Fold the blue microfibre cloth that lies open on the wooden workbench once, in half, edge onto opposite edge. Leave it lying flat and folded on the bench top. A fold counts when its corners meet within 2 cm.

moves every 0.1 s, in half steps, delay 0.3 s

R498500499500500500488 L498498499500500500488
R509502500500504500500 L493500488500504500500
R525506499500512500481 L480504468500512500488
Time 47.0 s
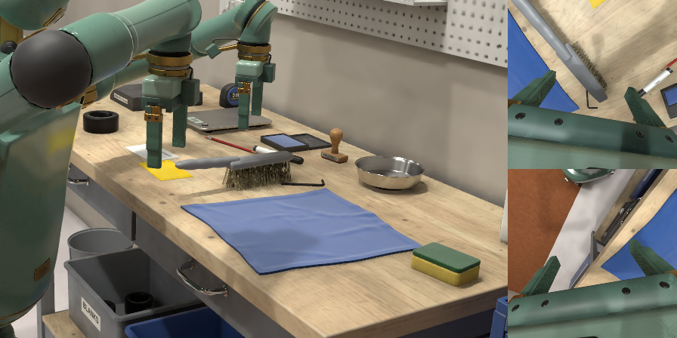C518 R471595555500600500521500598110e442549489 L503607665500600500520500598110e456580711

R542514496500522500500 L467510444500522500500e511488492
R557524492500528500487 L457516423500528500487e520482483
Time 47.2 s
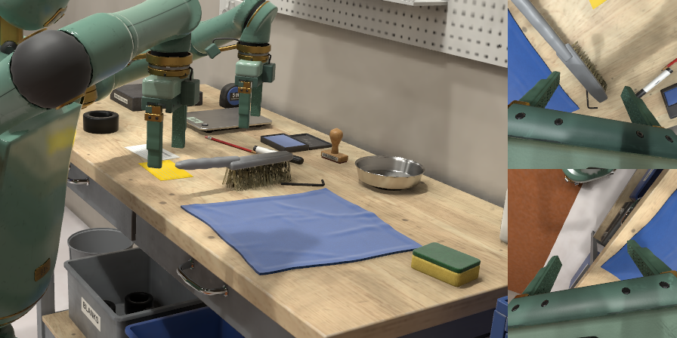C518 R471595555500600500522500598098e443549489 L502607664500600500521500598098e456580711

R566530492501532498500 L453518415500532500500
R568534493501534498488 L450522411499534502488
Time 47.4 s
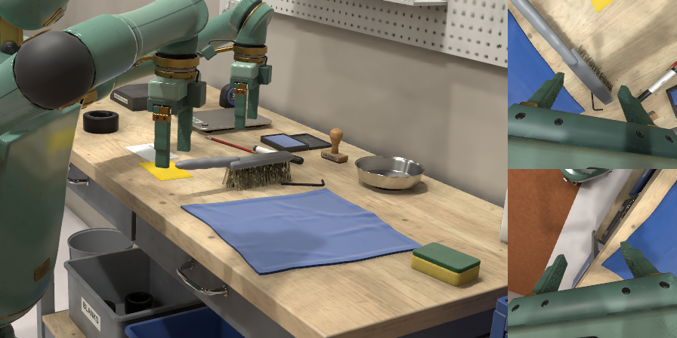C518 R476597555499600500529501596086e444550491 L499608658500600500529500596086e457579710

R565538494501534498500 L451524414499534502500
R565542494499534497488 L451526414499534502487
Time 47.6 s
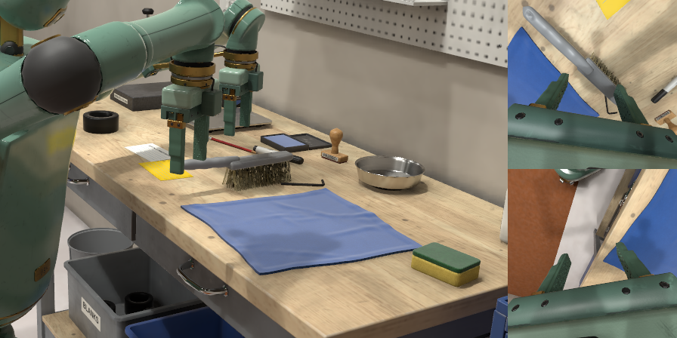C518 R483600554499600500541500591073e446552492 L494610649501600501540499592073e460578708

R563546493498534499500 L454528417497536501500
R559548493500534500487 L457530423497536501488
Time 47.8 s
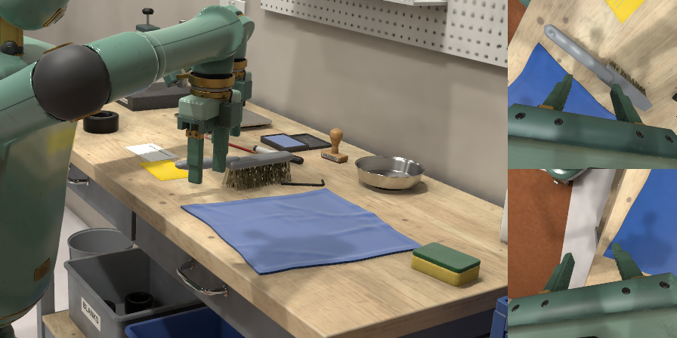C518 R490604554499600500552500586061e449555494 L489613640500600501551499586061e465578704

R553550497501536498500 L460532431497536501500
R545552495499536497500 L467534439499536502500
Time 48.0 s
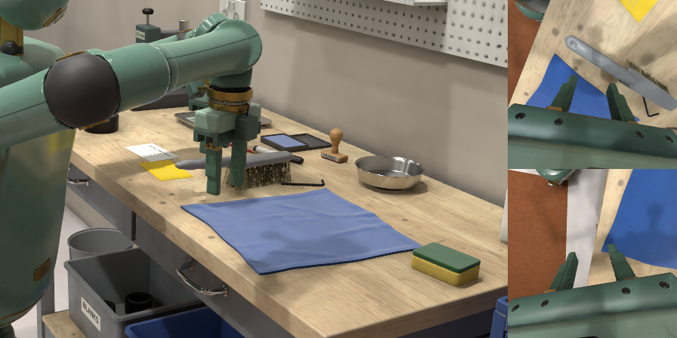C518 R497609553499600500562501578049e452558497 L484616630500600501562499579048e470578698

R535552497499534497500 L473532451500534500500
R525548499501532498500 L479530465498532499500
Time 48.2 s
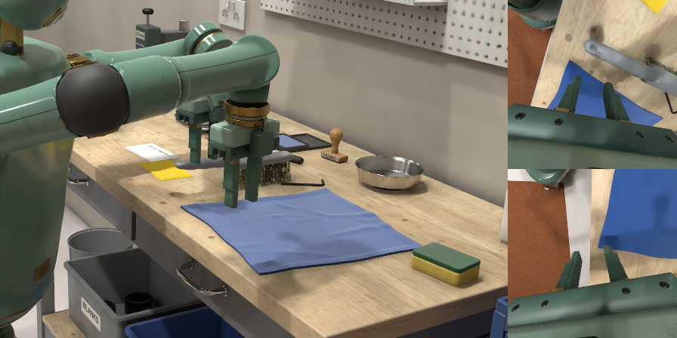C518 R503614552499600500572501569036e454561499 L480619623500600500572500569036e475579693

R516540499501526498500 L487524480497526501500
R507534499501522498500 L492520489497522501500e507532490
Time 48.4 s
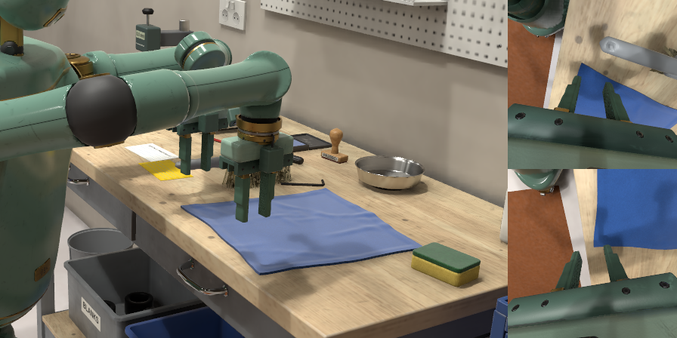C518 R507620552499600500580501559036e456565501 L477623617500600501580499559036e479582687

R503522499501516498500 L495514496500516500500
R500508500
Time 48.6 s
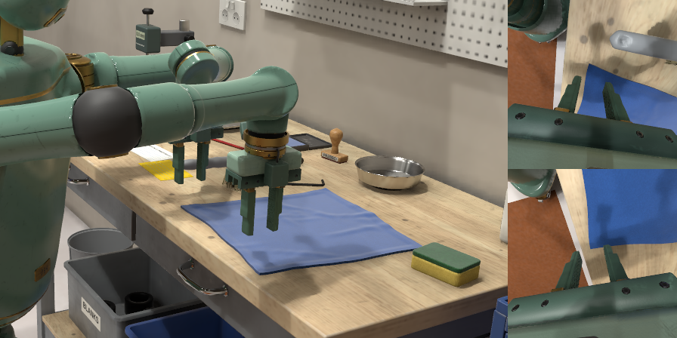C518 R509625552499600500586500551036e457568501 L476626615500600500586500551036e480584685

L498500499
hold
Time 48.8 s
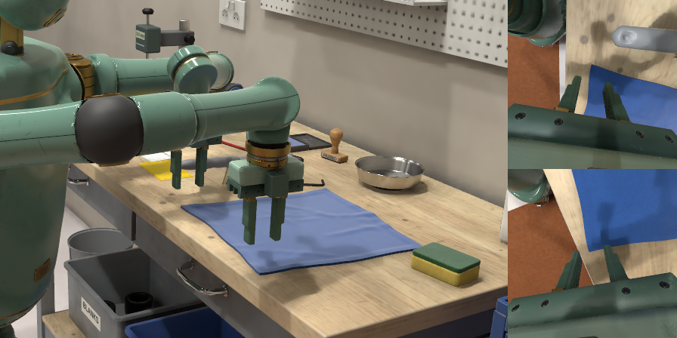C518 R509628552500600500589500545036e458570501 L476628614500600500589500545036e481587685

hold
hold
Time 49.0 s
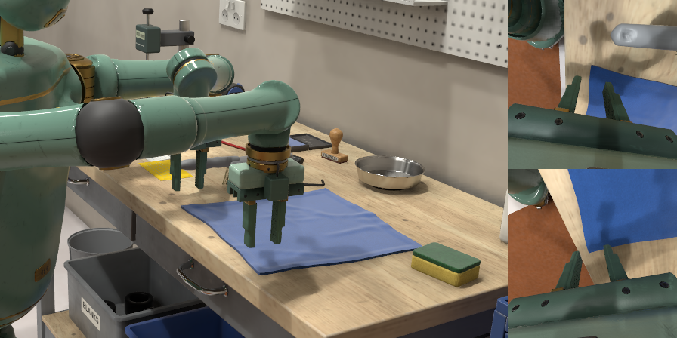C518 R509628552500600500590500545036e458570501 L476628614500600501589500545036e481587684

R500526500 L508526502
R500550500 L514550503
R500552500 L510550503
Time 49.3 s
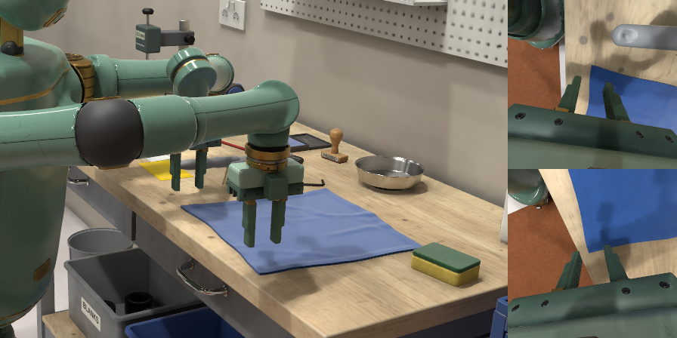C518 R509628552500600500589500545036e458570501 L476628614500600500589500545036e481587684

R500534500 L502532501498500499500
R498520499 L497520501
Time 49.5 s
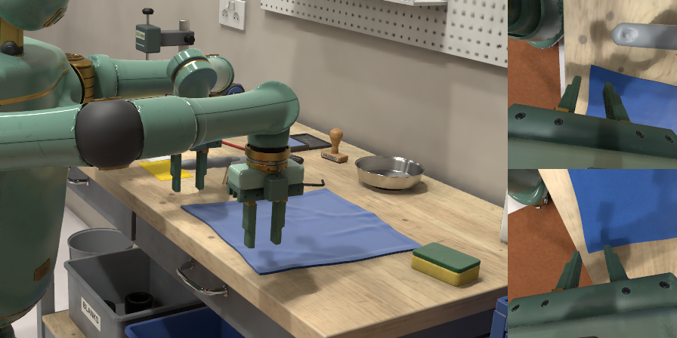C518 R509632552500600500589500545036e458574500 L477632615500600501589500545036e480592685

R500512500 L497512501
R500508500 L500508500
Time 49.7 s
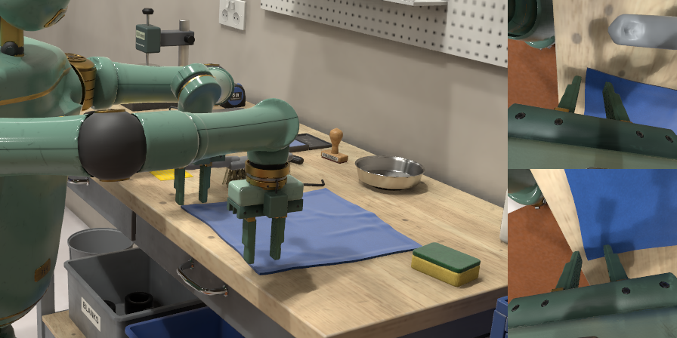C518 R510637552500600500589500545036e459576500 L478637615500600501589500545036e480595685

R500506500500500500486 L500508500500498500486
R500508500 L500510500
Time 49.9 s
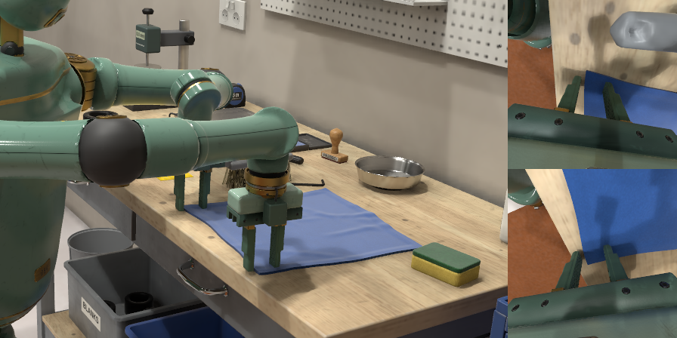C518 R510639552500600500589500545036e459577500 L478638615500600500589500545036e479596686

R500508500499500502476 L498510499501500503483
R498510499 L496512500
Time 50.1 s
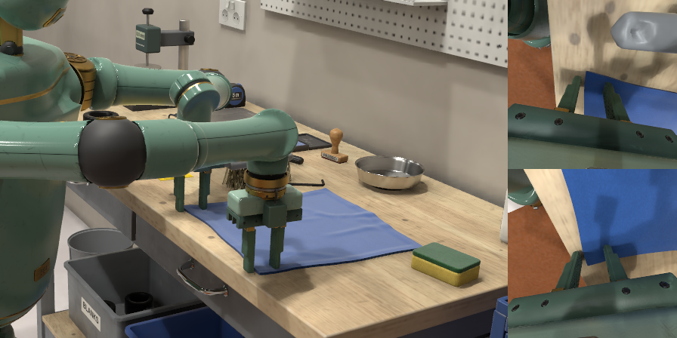C518 R510639552501600501589499545036e459577500 L478639615501600500589499545036e479596686

R496510498499500502495 L496512500498500504494
R496510498499500502495 L496512500498500504494
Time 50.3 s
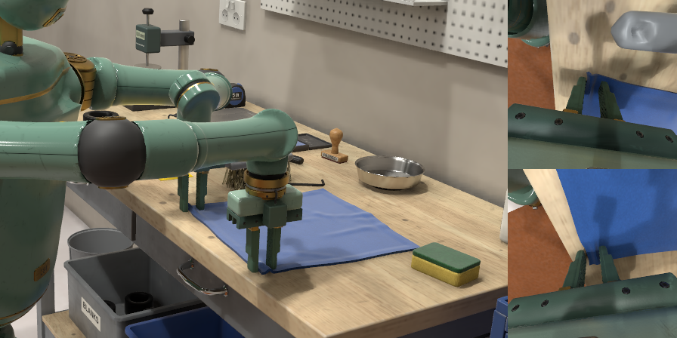C518 R510639552501600501589499545011e459577500 L478639615502600500589499546012e479596685

R498508499 L496512500
hold
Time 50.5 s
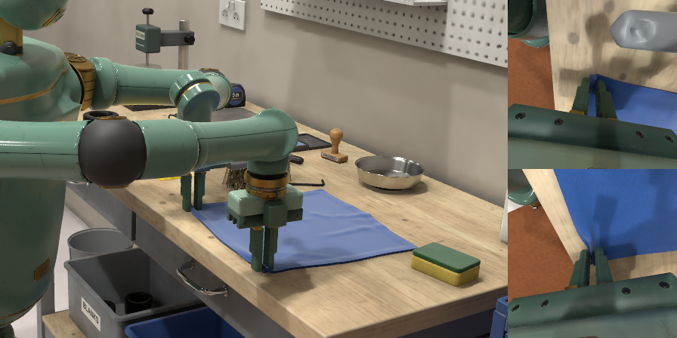C518 R510639552501600500589499545005e459577500 L478639615502600500589499545007e479596686

hold
R496508498499500502490
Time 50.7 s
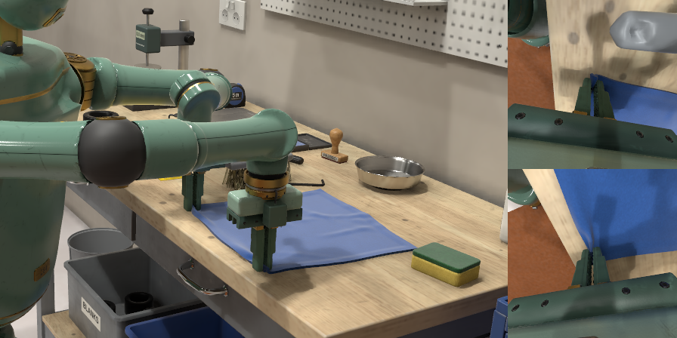C518 R510639552501600500589499545005e459577500 L478639615501600500589499545007e479596686

hold
hold
hold
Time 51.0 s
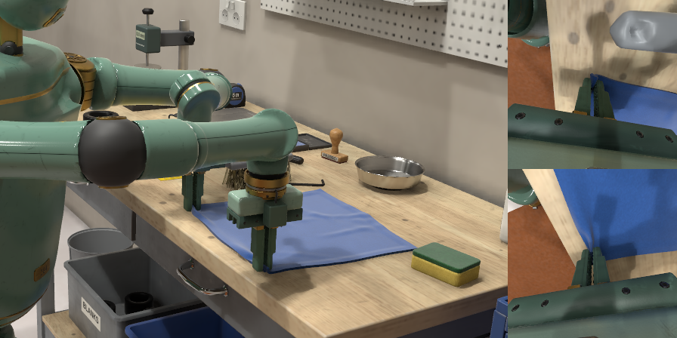C518 R510639552501600500589499545005e459577500 L478639615501600500589499545007e479596686

R498494499499500502500 L496496500
R498476499 L496478500
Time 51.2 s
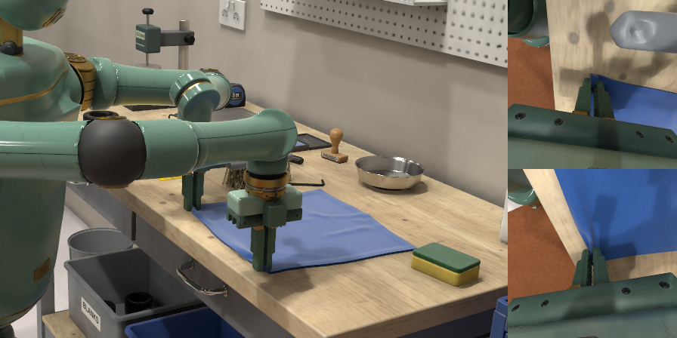C518 R510639552501600500589499545005e459577500 L478639615501600500589499545007e479596686

R500450500501500498500 L497454501500500500500
R499428502500500496500 L499432502e504454497
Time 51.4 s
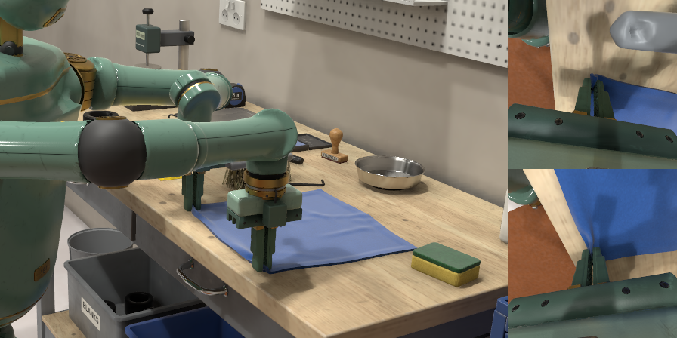C518 R510638552501600500589499545005e459576500 L478638615501600500589499545006e479595686

R497416501500500496500 L499418502501500498500e502444496
R500410500500500496500 L502412501501500498490e500434496
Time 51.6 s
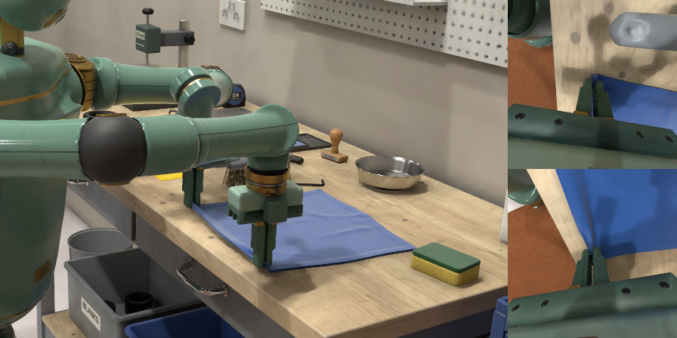C518 R510634552501600500589499545005e458574500 L478634615501600500589500545005e480591686

R500408500500500496500 L502410501501500498500e496430498
R501410503500500496500 L499412502499500497500e493436496
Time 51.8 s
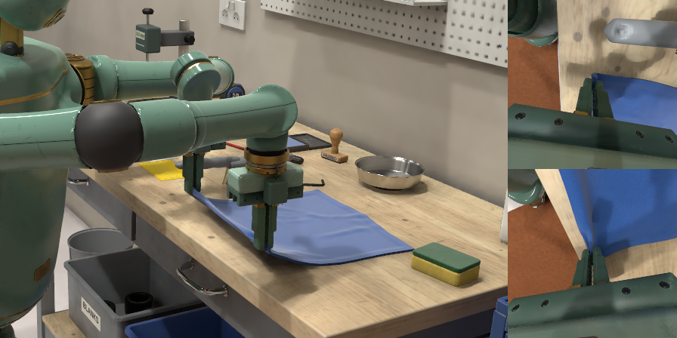C518 R510625552503600500589497545005e457568500 L478625615501600499589499545005e480586685

R501420503501500494500 L501420503
R502436501 L502436501501500498500
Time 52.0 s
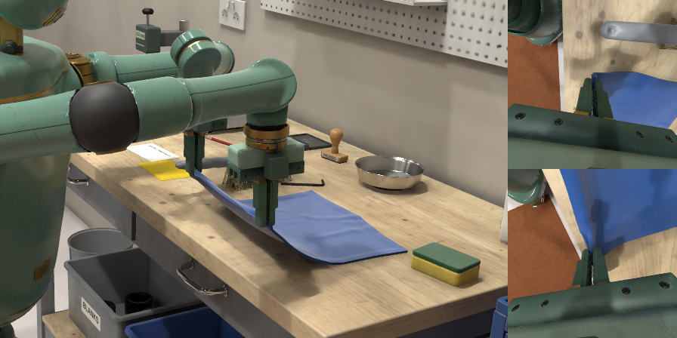C518 R510615552505600501589495545005e456563501 L478615615502600499589499545004e480578685

R501462498 L500462500
R500488500501500498500 L500488500
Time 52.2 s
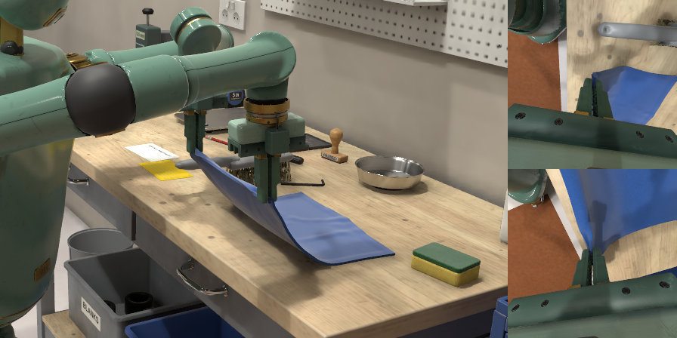C518 R510606552507600501589493545004e454558502 L478606615503600498589498545004e478572685

hold
R500500500
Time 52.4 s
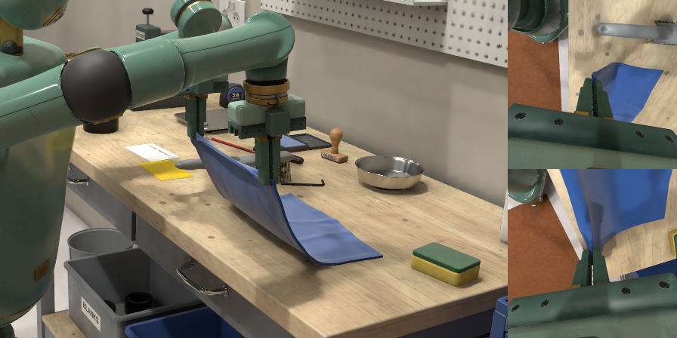C518 R510601552507600501589493545004e453555503 L478601615503600499589498545004e478568684

hold
hold
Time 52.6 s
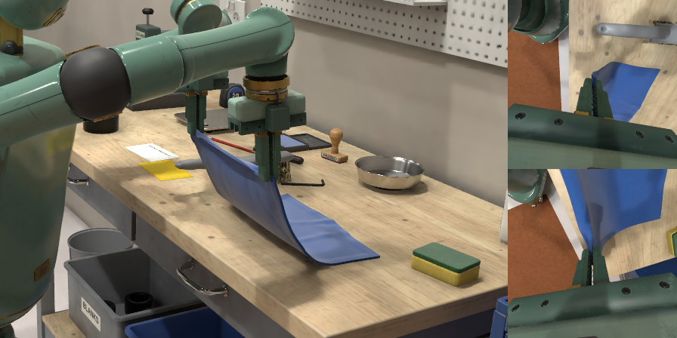C518 R511601552508600501589492545004e453555503 L479601615503600499589498545004e478568684

hold
R518514509503500495500 L520512510
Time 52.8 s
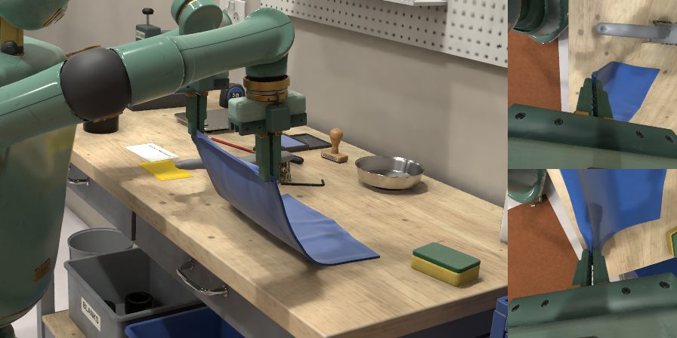C518 R511601552508600501589492545004e453555503 L479601615503600499589498545004e478568684

R538530518505500489500 L543526521
R559544529508502484500 L567540531499502502500
R572550535512502479500 L578546536
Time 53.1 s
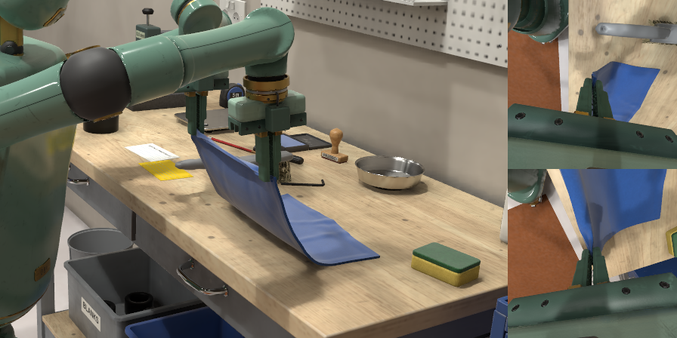C518 R511601552509600501589492545004e454556503 L479601615503600499589497545004e478569685

R576550535513500478500 L580552537502502501500
R576550535511500477500 L580556537
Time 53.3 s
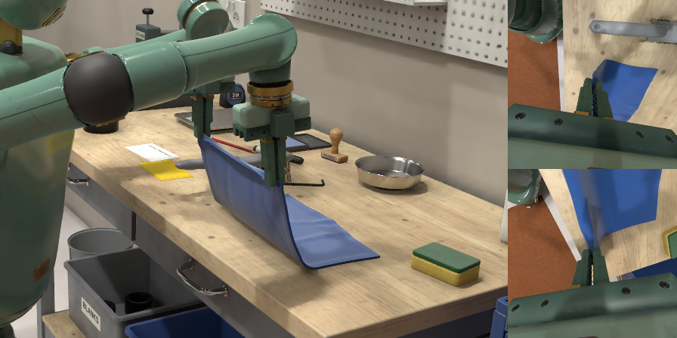C518 R516606555513599504588487545004e456560505 L485605618503600499589498545004e477574688

R575554534511502477500 L578560536
R572556535511502477500 L575564534500500500500
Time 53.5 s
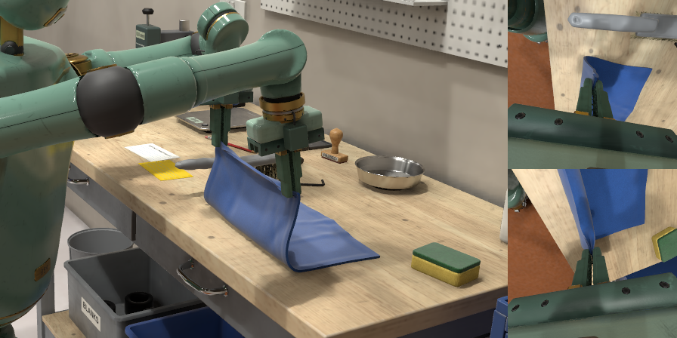C518 R524611559519598508588479544004e459566508 L494611622502600499590499545004e477580689

R563554531511500478500 L564562529
R553550524511500481500 L553558524501502498500
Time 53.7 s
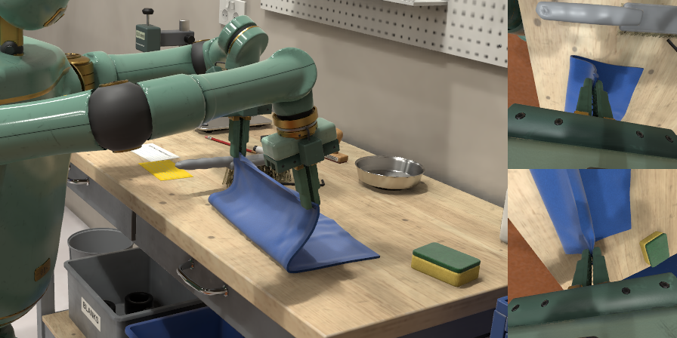C518 R532617562527596512586471543004e461571512 L503617626501600500590500544004e477585690

R542542518510500485500 L542546518
R531534515506500487500 L531536513
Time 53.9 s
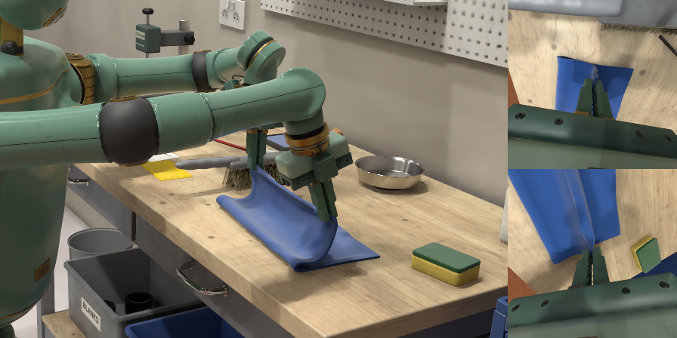C518 R540623566534593515583463541004e463577516 L511624630500600500590501544004e477591690

R522522511503500490500 L520524510
R513510506504500493500 L512512503500500500500
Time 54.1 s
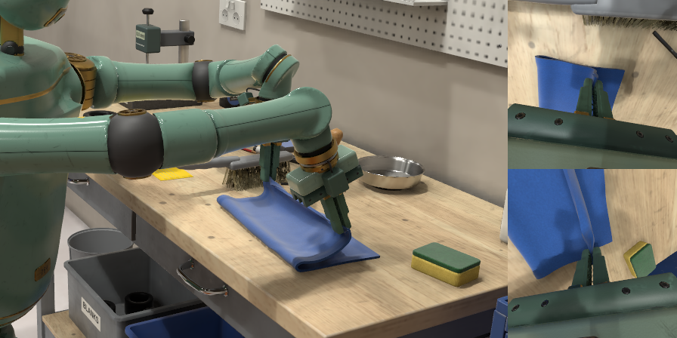C518 R545629568539590519581457539004e464582518 L516630633500600500590500544004e477595690

R504502502 L504504500
hold
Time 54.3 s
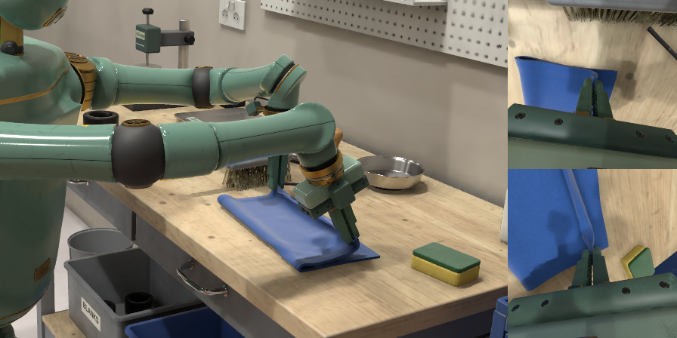C518 R548632570542589520580453539004e464584520 L519634634500600500590500543004e477597689

hold
hold
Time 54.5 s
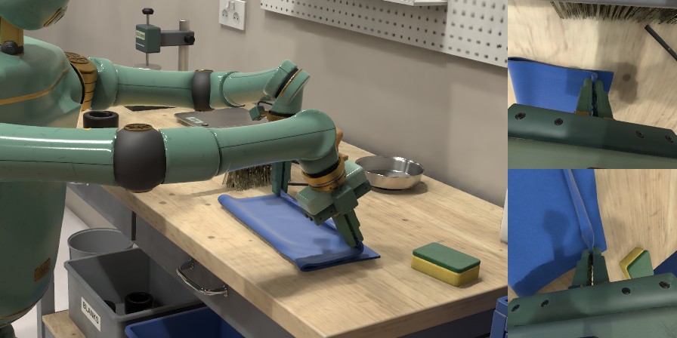C518 R549633570544587521579452538004e464585519 L520635635500600500590500544004e477597689

R500498500
hold
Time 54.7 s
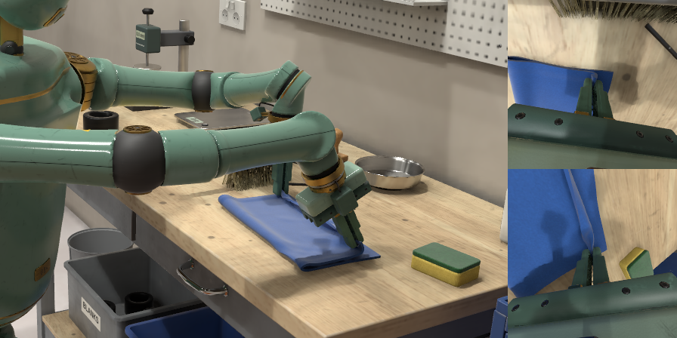C518 R549633570544587521579451538004e464585519 L520635634500600500590500544004e477597689

L497498501
L497496501
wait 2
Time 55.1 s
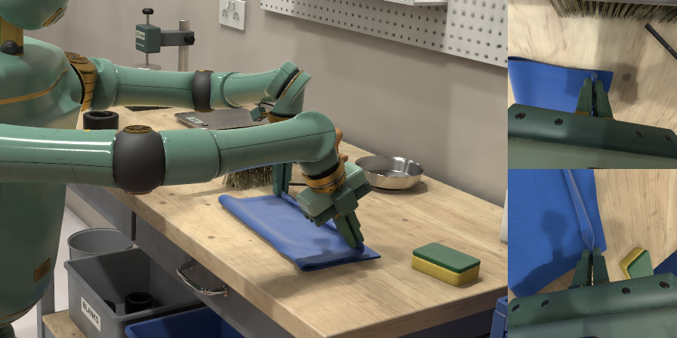C518 R549633570544587521579451538004e464585519 L520635634500600500590500544004e477597689

hold
R500498500500500500515 L498500499500500500514
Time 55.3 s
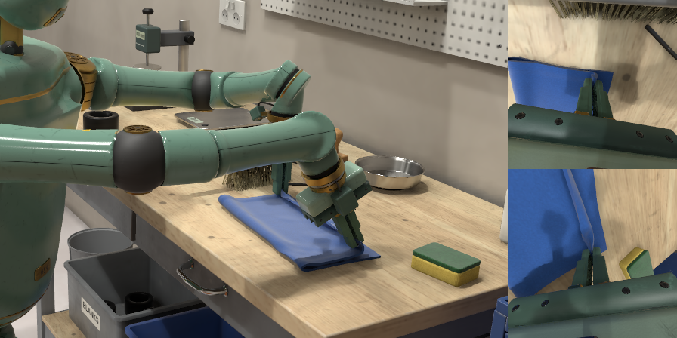C518 R549633570544587521579451538004e464585519 L520635635500600500590500544004e477597689

R500498500500500500511 L498500499500500500512
hold
hold
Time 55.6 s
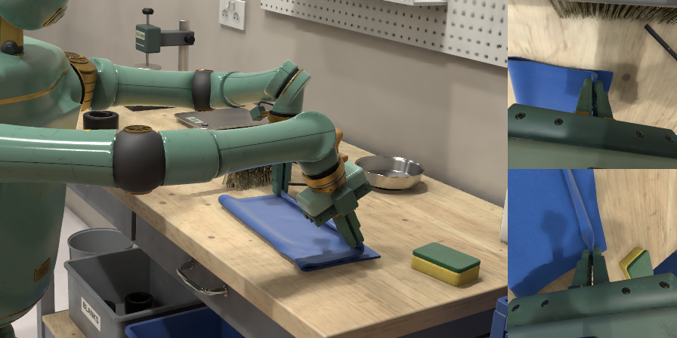C518 R549633570543588521579452538011e464585520 L520635634500600500590500544013e477597689

R504494502502500496508 L505496503500500500508
R514488507504500493500 L518494509
